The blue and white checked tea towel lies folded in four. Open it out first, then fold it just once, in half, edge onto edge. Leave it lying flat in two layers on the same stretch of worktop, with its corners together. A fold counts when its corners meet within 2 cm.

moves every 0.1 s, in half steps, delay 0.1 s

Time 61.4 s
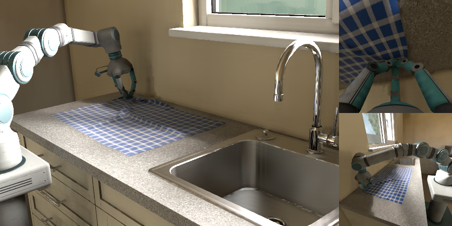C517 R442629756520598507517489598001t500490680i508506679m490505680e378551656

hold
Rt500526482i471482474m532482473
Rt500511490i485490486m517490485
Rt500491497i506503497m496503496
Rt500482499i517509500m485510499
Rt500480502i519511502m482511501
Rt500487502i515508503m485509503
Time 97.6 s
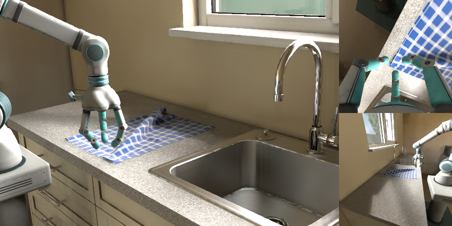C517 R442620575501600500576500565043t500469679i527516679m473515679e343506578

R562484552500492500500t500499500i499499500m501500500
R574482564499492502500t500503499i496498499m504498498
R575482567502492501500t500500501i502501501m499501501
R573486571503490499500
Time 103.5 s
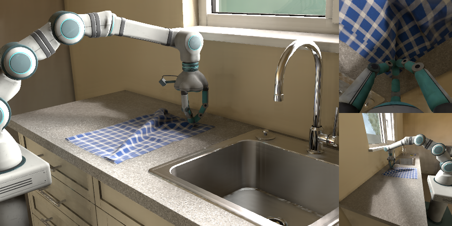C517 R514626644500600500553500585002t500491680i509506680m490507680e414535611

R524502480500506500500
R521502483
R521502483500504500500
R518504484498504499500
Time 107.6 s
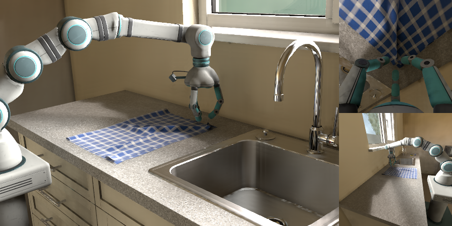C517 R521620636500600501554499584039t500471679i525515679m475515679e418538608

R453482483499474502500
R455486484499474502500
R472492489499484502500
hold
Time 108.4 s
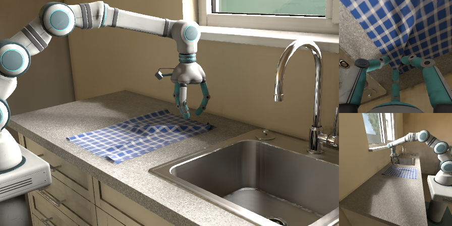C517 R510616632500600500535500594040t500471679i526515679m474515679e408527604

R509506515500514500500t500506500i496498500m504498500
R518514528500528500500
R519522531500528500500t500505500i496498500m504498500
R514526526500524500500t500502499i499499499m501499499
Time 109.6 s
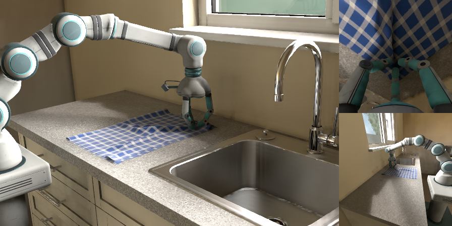C517 R515631640500600500558500581022t500478678i518510678m482510677e415536610

R504502502t500494501m493504502
R504502502t500492501i506504501m491505502
R504500502t500492501i506504501m492505502
R504502502t500490501i508505501m490507502
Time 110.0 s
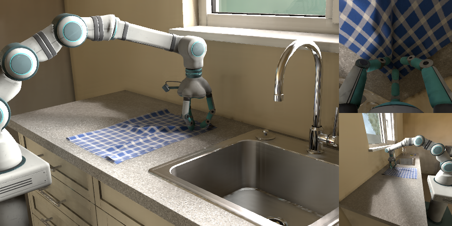C517 R516631640500600500558500581034t500472678i524513678m477513678e416537610

R504502502t500492500i505503500m491506501
R504502502t500492500i506503500m489507501
R504502500t500493500m490506501
R506502501t500496500i506503500m489507501
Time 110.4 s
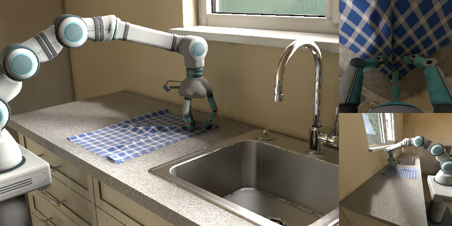C517 R516631641500600500558500581052t500462679i530517678m470518678e416538610

Rt500500501
R502502501t500502500i498499500m501499500
Rt500508498i489494497m511493497
Rt500514495i481489493m520488493
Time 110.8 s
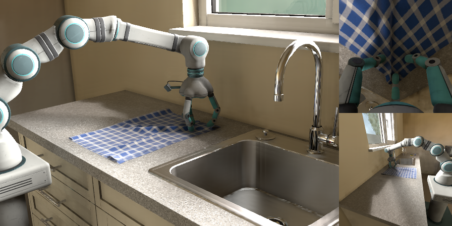C517 R517631641500600500558500581062t500460679i534520678m463522678e417538610

Rt500514495i482489492m520489493
Rt500508497i490494496m511494496
Rt500499501i501501501m499500501
Rt500490504i514508506m487507506
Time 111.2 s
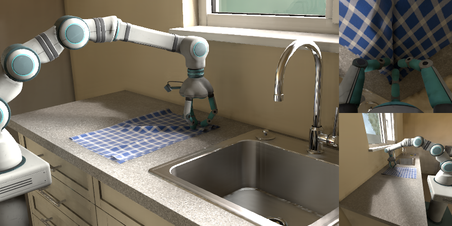C517 R517631641500600500558500581021t500474674i514508671m484510672e417538611

Rt500485505i520512507m482510507
Rt500488503i517510505m485509505
hold
Rt500496500i505503501m494504501
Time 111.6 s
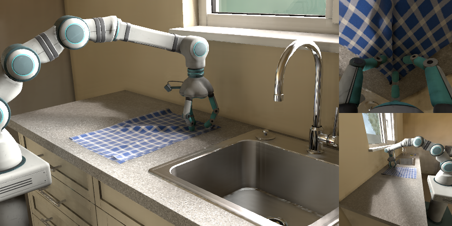C517 R517631641500600500558500581054t500461678i531518678m469518678e417538611

Rt500497500m494503501
Rt500495500i504502500m492505501
Rt500497500m492505501
Rt500496500i507503500m489506501
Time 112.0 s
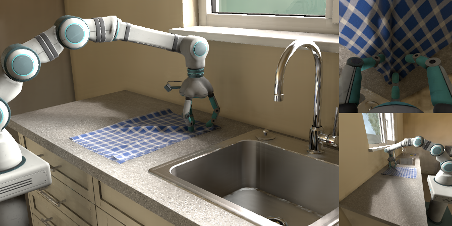C517 R517631641500600500558500581063t500457679i535521678m465520678e417538610

Ri507503501
Rt500495500i506503500m489506501
hold
Rt500493501i506504501m490505501
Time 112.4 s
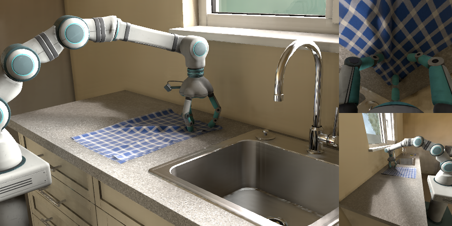C517 R517631641500600500558500581076t500453678i541523678m458525678e417538610

Rt500494501i505503501m491504501
R500502500t500492501i507504501m490505501
Rt500493500i507504501
Rt500492499i509505500m492505500
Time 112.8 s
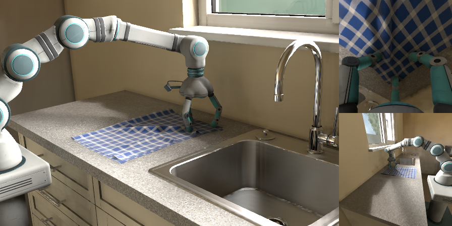C517 R517631641500600500558500581088t500447679i545526679m451528679e417538610

Rt500498499
Rt500498500i510505500m492505500
hold
Rt500497501i509504500m492504501
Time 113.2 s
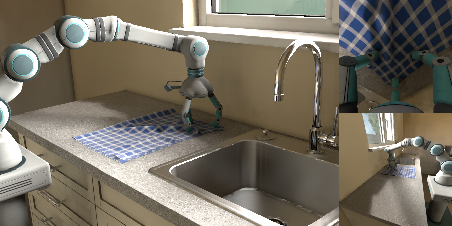C517 R517631641500600500558499581102t500440678i552531679m446531679e417538610

Rt500497500
Rt500495500i508503500m491505500
Rt500495500i505502500
Rt500495500i505502500m491505500
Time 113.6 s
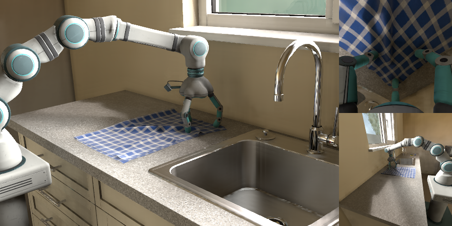C517 R517631641500600500558499581114t500437679i561535679m442534679e417538610

Ri503502500m493504500
Rt500495500i504503500m492504500
hold
Ri503501500
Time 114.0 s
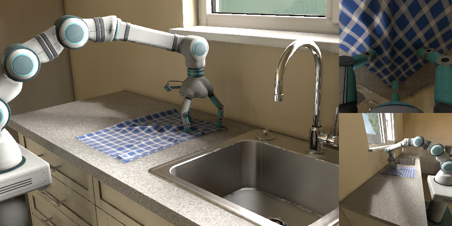C517 R517631641500600500558499581124t500432679i563537679m437537679e417538610

Rt500501500i501500500m497501500
R500500500t500506500i494496500m506496500
R500492500t500511500i487492500m513492500
R500482500t500514499i482489499m519489499
R498466499t500494500i502501500m499501500
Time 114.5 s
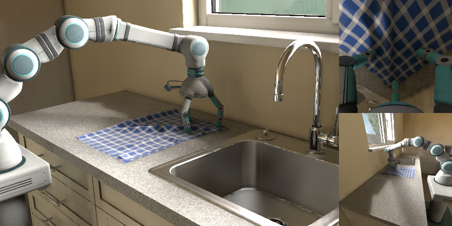C517 R517631641500600500558500581121t500433679i562536679m438536679e417538610

R494458499m492505500
R477458496
R459466493
R447470491
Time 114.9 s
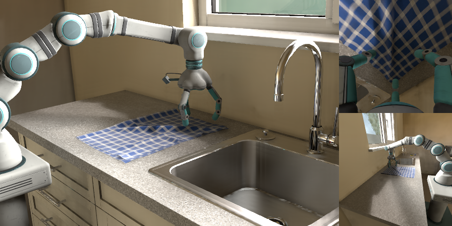C517 R515623641500600500558500581119t500430679i560534679m440535679e414534609

R443476490
R464484492
R488494497
hold
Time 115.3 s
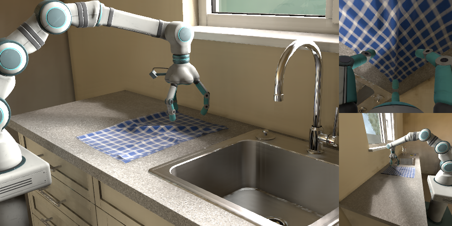C517 R505617639501600501558499581121t500429679i561535679m439535679e405525606

hold
hold
hold
R499502513499488497500t500488500i511506500m490506500
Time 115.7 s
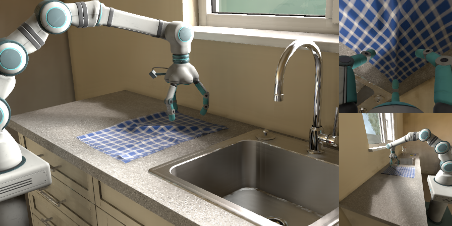C517 R505617639500600500558500581121t500429679i561535679m439535679e405525606

R497506525500476496500t500481500i516510500m484509500
R497508531500472496500i514508500
R497508531500472496500
R498508530500472496500
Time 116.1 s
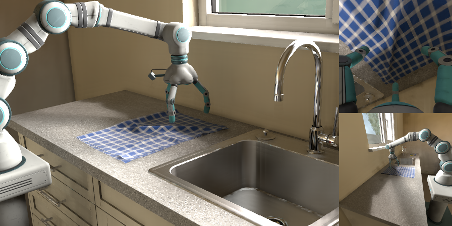C517 R504619644503600500543499590156t500412679i576544679m424544679e404525608

R497510527502474496500
R497514525502478496500
R498518519502482496500
R499524513502488496500
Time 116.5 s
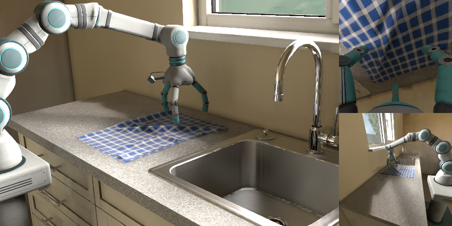C517 R504622650506600502526497597158t500411679i577544679m423544679e403526610

R499528508501492498500
R498528504
R500528500
R500522500
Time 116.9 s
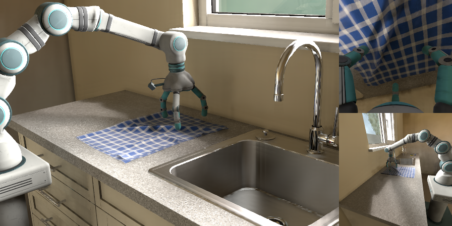C517 R504628651506600502521497598158t500411679i577544679m423544679e404527611

R500518500
hold
hold
hold
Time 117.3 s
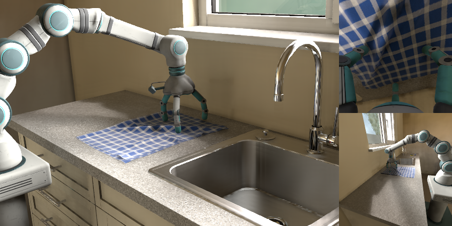C517 R504630651506600502521497598158t500411679i577544679m423544679e405528611

R499502502t500498500i503502500m498501500
R500502504t500495500i505503500m496503500
R500502504t500495500i506504500
R500502504t500494499i506504499m496502500
R502502505t500495499i505503499m497502500
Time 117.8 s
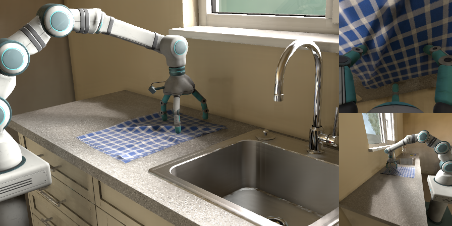C517 R504630652506600502521497598167t500407679i581547679m420547679e405528612

R502502505t500493499i506504499m496502500
R501502507i505503499
Rt500494499i506504499m496502500
R500500504i504503500
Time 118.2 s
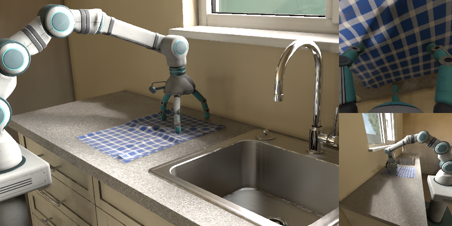C517 R504631653506600502521497598179t500400678i587550678m416549679e405529612

R502500505t500495500i505504500m496502500
R501500507t500498501
Rt500500501
R501500503t500502501i500501500
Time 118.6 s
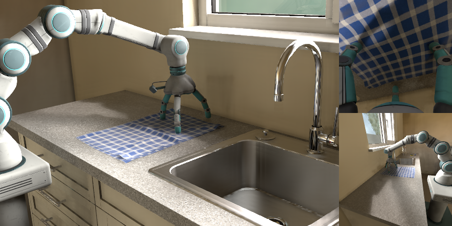C517 R504631654506600502521497598184t500394677i592553678m411551679e406530613

Rt500503501i499499500
Ri498499500
Ri498499501
Rt500502501i498499501
Ri497499501
Rt500502501i497498501
R500496500t500502501i497498501
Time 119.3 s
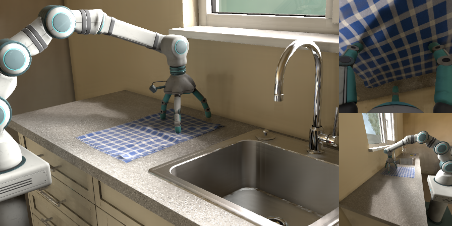C517 R504630655506600502521497598184t500396679i591553679m411552679e406530613

R498482499t500502501
R497464497
R495444491t500500499
R493436481t500499499i501500499
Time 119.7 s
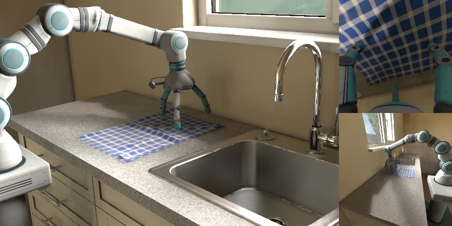C517 R504625654506600502521496598184t500398680i589551679m411552679e404528612

R490432469
R487434457
R485434445
R484440433
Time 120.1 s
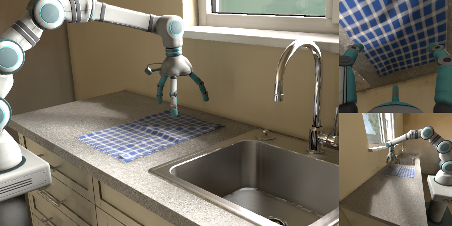C517 R502610646507600503521496598184t500397679i589551678m411552679e399522607

R484442425
R483444416
R482448413
R486454410499502502500
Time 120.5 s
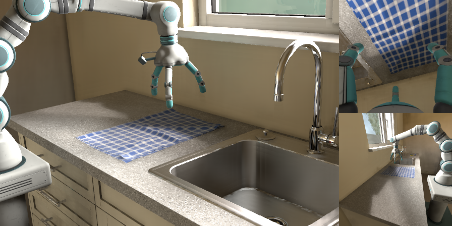C517 R498598629507600503521496598184t500397679i590551678m411552679e392515598

R489462407498504504500
R491472404497506503500
R492480402497506503500
R495486399498506504500
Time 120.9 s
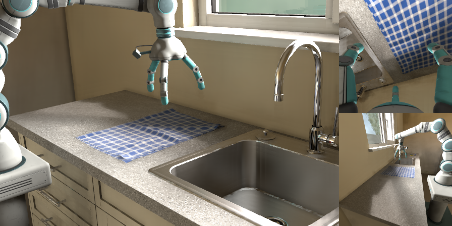C517 R495590608506600502524497597184t500397679i590551678m411552679e386511591

R498488398498508505500
R498490398498510505500
R496490397498510504500
R497490395497508503500
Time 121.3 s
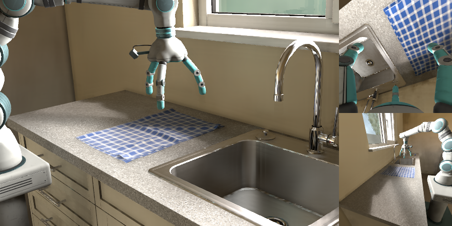C517 R494588586503600502530497595184t500397679i590551678m411552679e386510585

R499490396496508505500
R499494414498508505500
R498496455
R499498488
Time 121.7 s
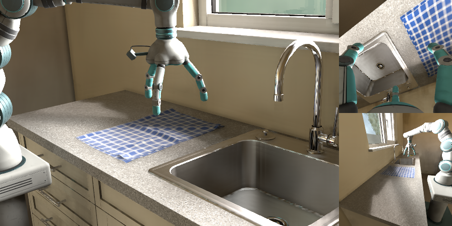C517 R494586567500600501535499594184t500397679i590551678m411552679e388510580

hold
hold
hold
hold
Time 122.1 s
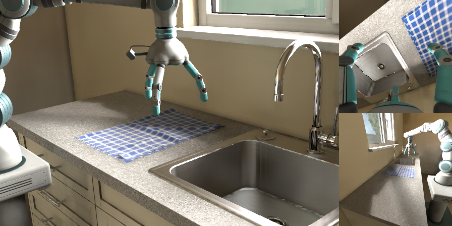C517 R494586565500600500535500594184t500397679i590551678m411552679e388510580

hold
hold
hold
hold
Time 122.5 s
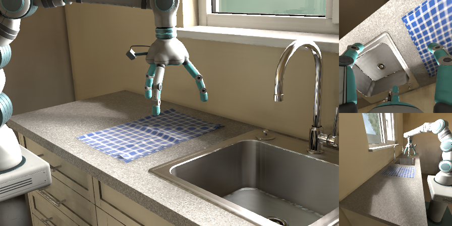C517 R494586565500600500535500594184t500397679i590551678m411552679e388510580

hold
hold
hold
hold
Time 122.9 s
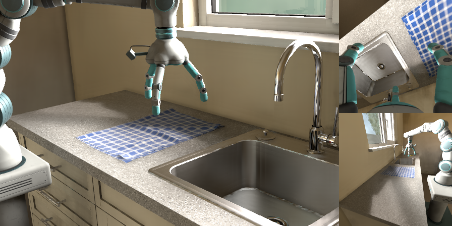C517 R494586565500600500535500594184t500397679i590551678m411552679e388510580

done
